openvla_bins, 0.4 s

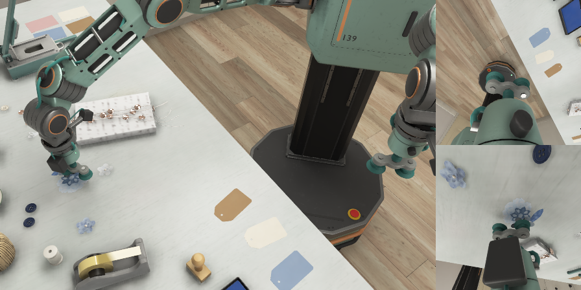R -339 67 940, 5 65 76, -96 -17 22, 0. L 299 41 676, -2 64 77, -98 -15 11, 40. Camera 1554, 2 -64 -77

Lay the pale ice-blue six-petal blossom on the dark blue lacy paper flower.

127 141 145 127 128 128 0 128 128 128 128 128 128 255
